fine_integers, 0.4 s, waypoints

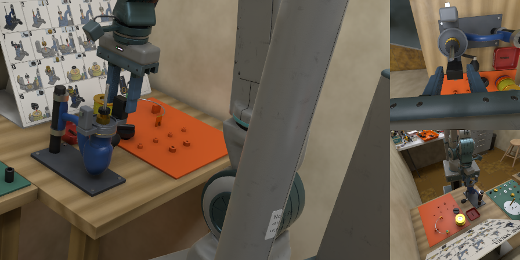R 437 1 160, 0 0 -100, 95 30 0, 40. Camera -370 493 564, 69 -59 -42, -56 -80 19
43737,117,15968,18573,25281,-36,4037

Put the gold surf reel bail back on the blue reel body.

44469,-949,20567,18608,25345,-3,4037
